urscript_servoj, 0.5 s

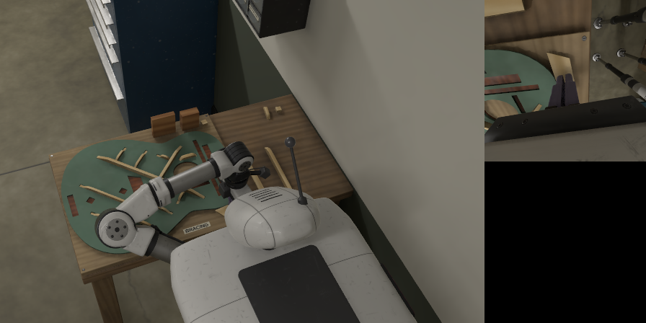R joints -64 111 56 140 50 94 0, 476 -70 25, 0 0 -100, -99 -10 0, 3. Torso joints 455. Base. Camera -342 364 1404, 54 -30 -78, -40 -91 7
servoj([-1.1112, 1.9383, 0.9713, 2.4374, 0.8795, 1.6428, 0.0053])
rq_move(247)
set_torso([0.455])
set_base([0.000, 0.000, 0.0000])

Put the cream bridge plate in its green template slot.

servoj([-1.1105, 1.9309, 0.9931, 2.4539, 0.9005, 1.6274, 0.0006])
rq_move(239)
set_base([0.000, 0.000, -0.0001])
